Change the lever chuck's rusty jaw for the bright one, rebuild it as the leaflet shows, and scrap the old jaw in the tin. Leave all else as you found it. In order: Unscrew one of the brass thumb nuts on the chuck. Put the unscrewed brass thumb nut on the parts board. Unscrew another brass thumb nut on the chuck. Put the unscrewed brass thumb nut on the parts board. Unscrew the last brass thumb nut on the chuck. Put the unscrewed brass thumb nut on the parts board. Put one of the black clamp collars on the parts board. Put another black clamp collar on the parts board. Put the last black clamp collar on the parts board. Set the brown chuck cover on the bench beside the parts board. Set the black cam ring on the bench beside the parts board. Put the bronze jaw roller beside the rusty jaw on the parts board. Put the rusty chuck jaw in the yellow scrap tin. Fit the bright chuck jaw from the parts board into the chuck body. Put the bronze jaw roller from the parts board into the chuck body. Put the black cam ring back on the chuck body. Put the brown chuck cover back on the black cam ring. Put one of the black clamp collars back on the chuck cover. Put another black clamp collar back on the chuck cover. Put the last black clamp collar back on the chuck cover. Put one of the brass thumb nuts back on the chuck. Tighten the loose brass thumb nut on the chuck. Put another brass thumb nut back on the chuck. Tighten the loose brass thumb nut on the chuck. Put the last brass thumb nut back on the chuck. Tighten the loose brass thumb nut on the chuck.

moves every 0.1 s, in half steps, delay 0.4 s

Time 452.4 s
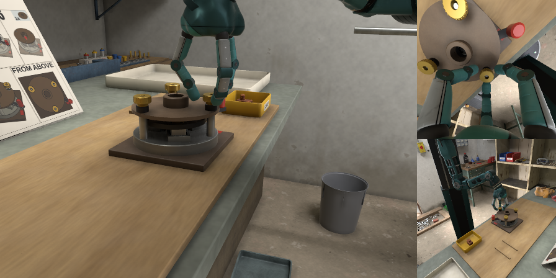C520 R502530391500600500599500485036t500474652i523513653m478513653e582490391

hold
Rt500503500i497498500m503498500
R500500500501502498500t500505500i495497500m505497500
R500500500501504498500t500505500
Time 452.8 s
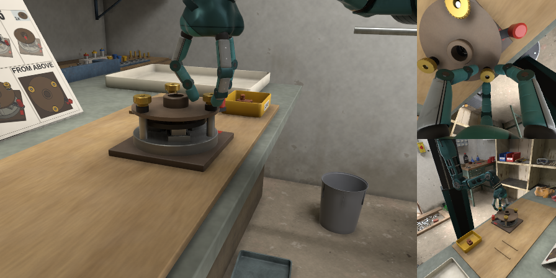C520 R502531391500600500599500485036t500474652i523513653m477513653e583490391

R498500499500508500500t500505500i495497500m505497500
R500500500500532500500t500505500i495497500m501500500
R500500500500560500500t500505500i499500499
R500502500500586500500t500503499i496497498m506497498
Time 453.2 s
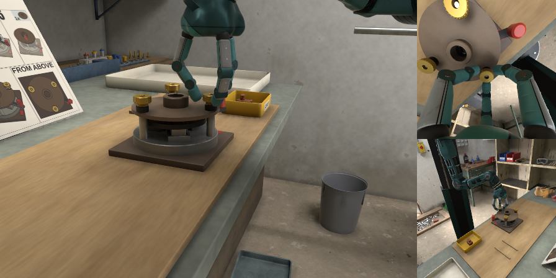C520 R502530391500600500599500484027t500478652i519511653m481511653e583490391

R500502500500600500500t500507496i490494494m513493494
R501502498500606500500t500511493i483491491m518489490
R500502500500606500500t500512494i483490491m519489490
R500502500500608500500
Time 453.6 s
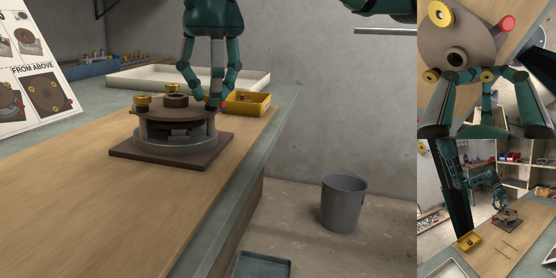C520 R502531391500600500586500449024t500481653i517510653m481511653e580490390

R498500499501600498500
R498500499501566498500m518490491
hold
hold
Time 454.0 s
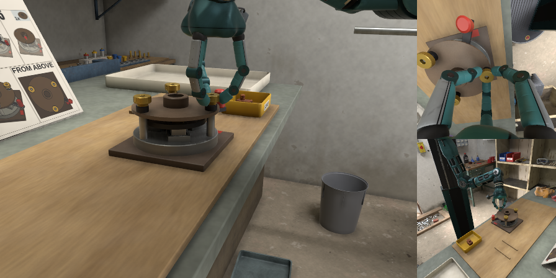C520 R502531391499600500528500404021t500482651i516509652m482510652e571487387

hold
R498500499500496500500t500507497i489494495m512493495
R498500499500490500500t500502499i497499499m503498499
R498500499500466500500t500499500i501500500m499500500
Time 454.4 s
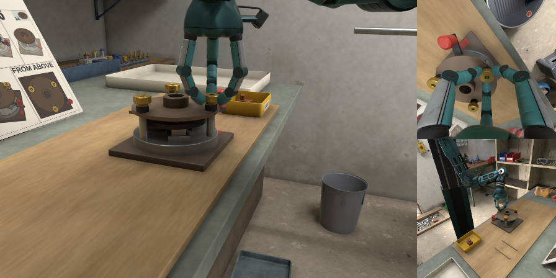C520 R502531391500600500499500400021t500482652i516510652m483510652e565486386

R498502499500438500500t500499500i501501500m499501500
R498502499500414500500t500498500i501501500m498501500
R501500498500400500500i501501500
R502500501500396500500t500499499i501501499
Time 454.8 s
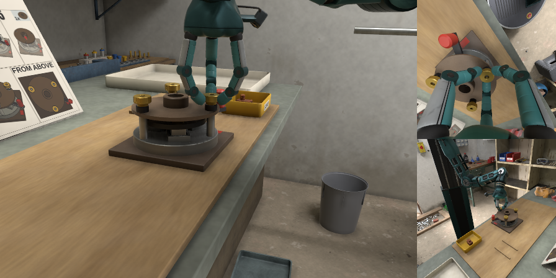C520 R502531391500600500510500400024t500481652i518510653m482511653e567486386

R500500503499394502500
R500500503499394502500
R500498503499400502500
R499500502500436503500t500499501
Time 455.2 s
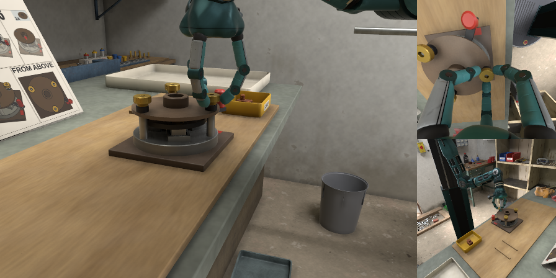C520 R502531390501600500569500428028t500478652i519511653m480512653e577489388

R499500502500474503500
R501502498500496500500t500499501
hold
R500500500t500502500i499499500m504498499
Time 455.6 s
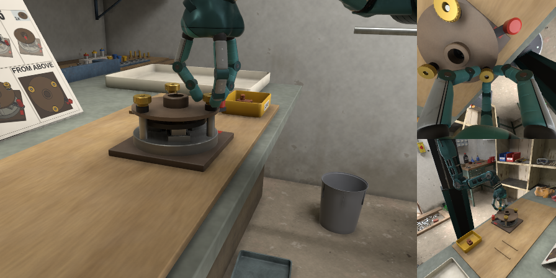C520 R501531391500600500599500484029t500478651i520512652m480512653e583490391

R502500501t500505500i497498500m506497499
R502500501500502500500t500505500
R503500500500504500500t500505500i497498500m500500499
R502500501500510500500t500502499i497499499m505497498
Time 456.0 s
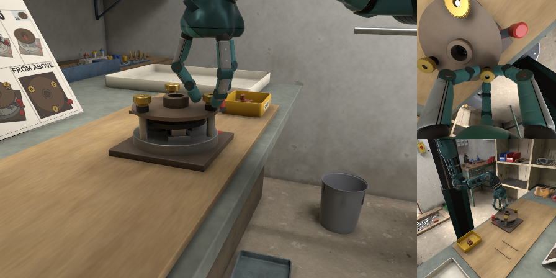C520 R502531391500600500599500485029t500477652i520511652m480511653e583490391

R502500501500532500500t500507497i492495496m511494495
R503500500500560497500t500509495i489494494m514492493
R503500500501586498500
R503500500500600500500t500510495
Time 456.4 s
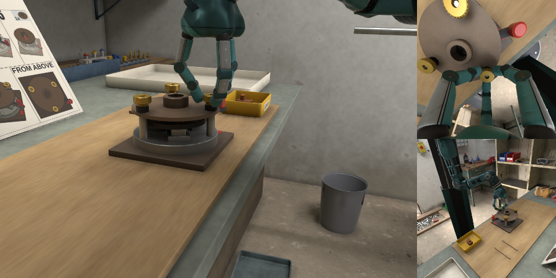C520 R502531391499600500598501482024t500481653i518510652m481511653e583490391

R503498500500606500500t500511495i489494494m515491492
R503498500500608500500t500512494i487493493m516491491
R503500500501608498500i486492493m517490491
R500498500501600498500
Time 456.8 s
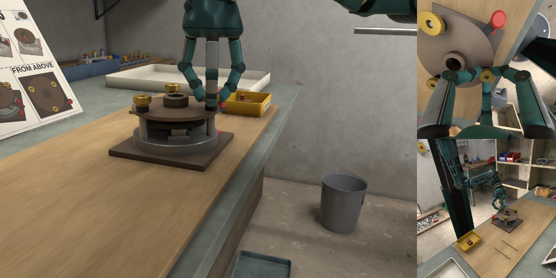C520 R502531391500600500575500434022t500481652i517510651m483510652e579489389

R500498500501566498500t500510496i489494495m515491493
Rt500508497i491495496m512493494
Ri489494495m513492494
Rt500510496i488493494m514491493
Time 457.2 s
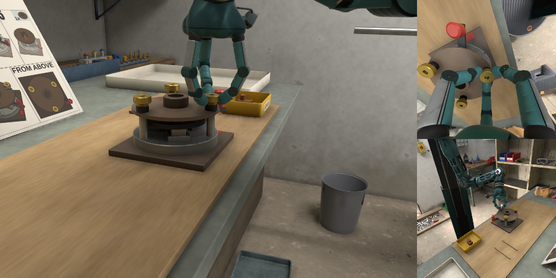C520 R502531391500600500511500401022t500482652i517510651m483510652e568487386

Rt500508496i490494495m512493494
R501500498500498500500t500503499i497498499m504498498
R501500498500490500500t500499500i501500500m499500500
R501498498500464500500t500499500i501501500m499501500
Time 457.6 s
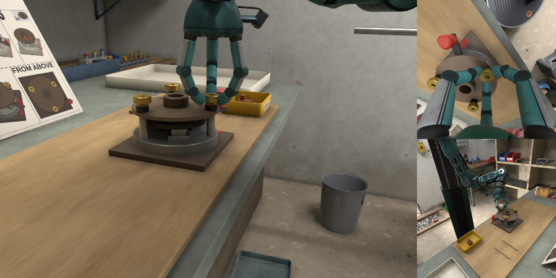C520 R502531391500600500500500400022t500482652i517510652m483510652e565486386

R503500500500434500500t500498500i502501500m499501500
R503500500500406500500t500498500i502501500m499501500
R500500500500400500500i501501500
R499498502499432502500t500500499i499500500
R499498502499472502500
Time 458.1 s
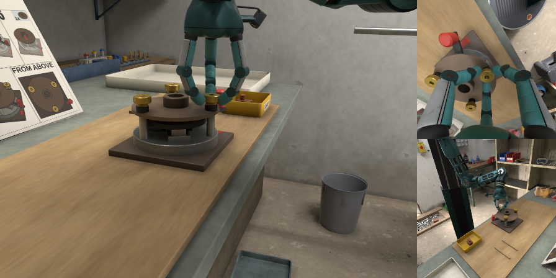C520 R502531391500600500516500401026t500479653i519511652m481511653e569487386

R500500500t500499500i499500500m499500500
hold
Rt500501501i499499501m503498500
Rt500504501i497498501m505497500
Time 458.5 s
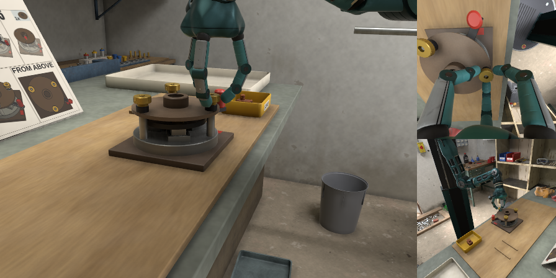C520 R502531391500600500566500425028t500478652i519511652m480512653e577489388

R500500500500502500500t500505500i496498500
R500500500500504500500t500501500i495497500m501499500
R500500500500510500500t500504498i496498498m506497497
R500500500500536500500t500509496i490494495m512493494
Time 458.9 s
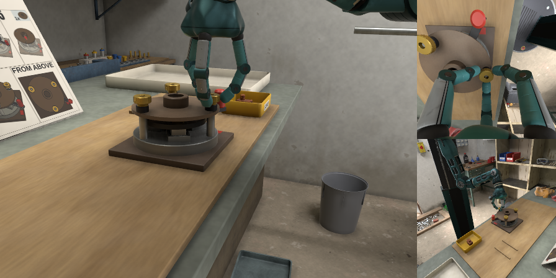C520 R502531391500600500566500425027t500478653i519511653m481511653e577489388

R500500500500566500500t500511495i488493493m515491492
R500500500501594498500m514492493
R500500500501602498500t500511495i487492493m515491492
R499500502501570498500t500512495i485491492m517490491
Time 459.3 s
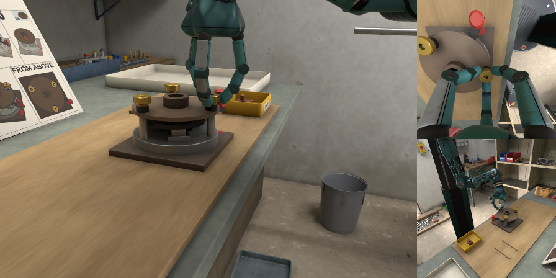C520 R502531391500600500562500422023t500480653i517510653m482510653e575489388

R499500502500528500500t500513494i483490490m518489490
R500498500500506500500
Rm517490491
hold
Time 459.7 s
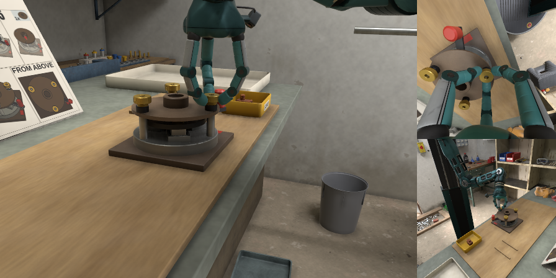C520 R502531391500600500505500400022t500481652i517510653m483510653e566486386

Rt500510496i486492493m513493494
Rt500503499i495497498m504498498
Rt500499500i501500500m499500500
Rt500499500m499501500
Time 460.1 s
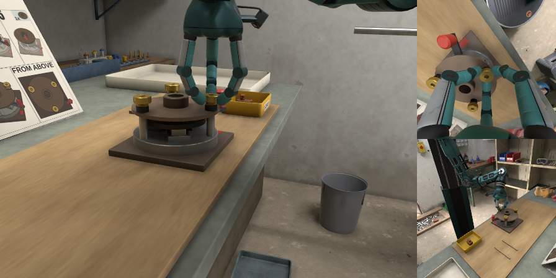C520 R502531391500600500500500400021t500481652i517510653m484509652e565486386

Rt500498500i501501500m499501500
Rt500498499i502501499m498501499
Rt500495499i505503499m495503499
Rt500495500m494503500
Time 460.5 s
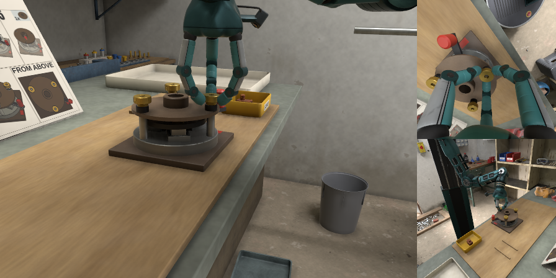C520 R502531391500600500499500400026t500479653i518511653m482511653e565486386

Rm496502500
hold
hold
hold
R500496500
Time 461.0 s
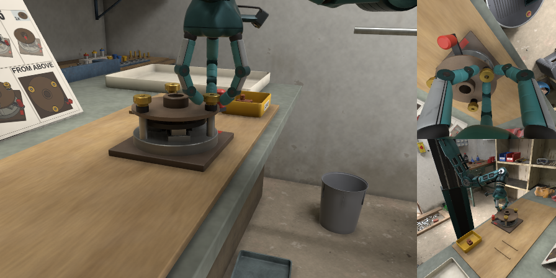C520 R502531391500600500499500400037t500473652i523513652m476514652e565486386

R500488500500496500500
R500478500500492500500
R500470500500488500500
R498468499500484500500
R498478499500488500500
hold
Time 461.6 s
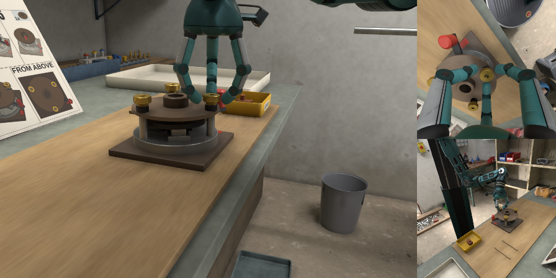C520 R502529391500600500501500400038t500473652i524514652m476514652e565486386

hold
hold
R502484501500492500500t500494500i505503500m495503500
R503466502500482500500t500488500i510506500m490506500
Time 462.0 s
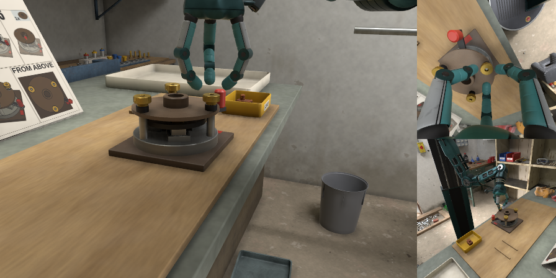C520 R502524390500600500509500400038t500473652i524514652m476514652e565486386

R509452502500476500500t500484500i514508500m486508500
R517448500500472500500t500483500i515509500m485509500
R528452499500468500500t500483500i516509500m484509500
R538462499500466500500t500483500i516509500m484509500
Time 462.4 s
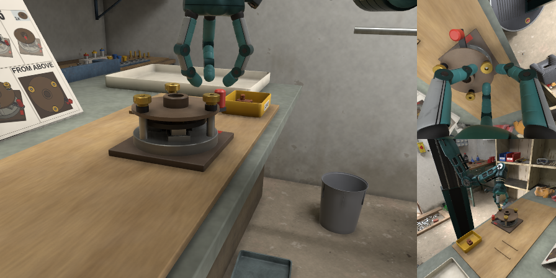C520 R502521391500600500515500401048t500467653i528516652m472516652e565486386

R549474502500470500500t500483500i516509500m484509500
R553484503500474500500t500483500i516509500m484509500
R549492502500478500500t500483500i516509500m484509500
R540496500501482498500t500485500i516509500m484509500
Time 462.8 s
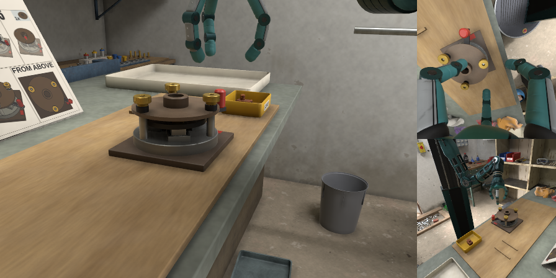C520 R507511391500600500536500407091t500445653i546527653m453527653e569487386

R530498500500486497500t500488500i511507500
R520500500498490499500t500492499m494503499
R510500500500494500500
Rt500499500
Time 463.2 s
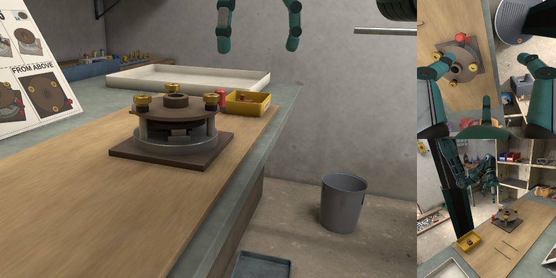C520 R517509391500600501551501414138t500423653i567539653m433539653e579489388

hold
hold
hold
hold
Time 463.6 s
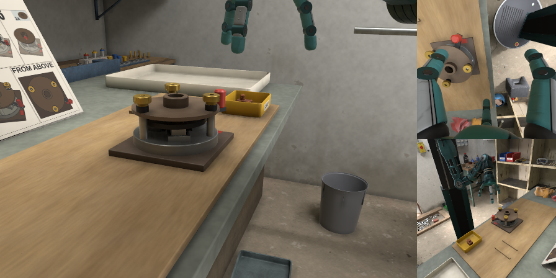C520 R520509391500600500555500417148t500415652i573542653m427542652e582490388

hold
hold
hold
hold
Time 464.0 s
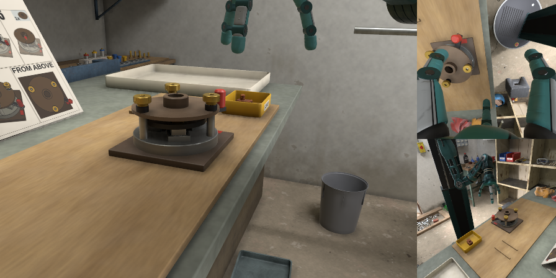C520 R520509391500600500555500417148t500416653i573542653m427542652e581490388

hold
hold
hold
hold
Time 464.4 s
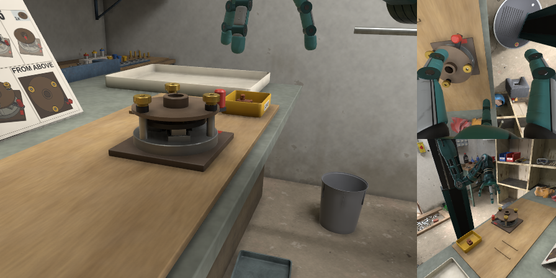C520 R520509391500600500555500417148t500416653i573542653m427542652e581490388

done
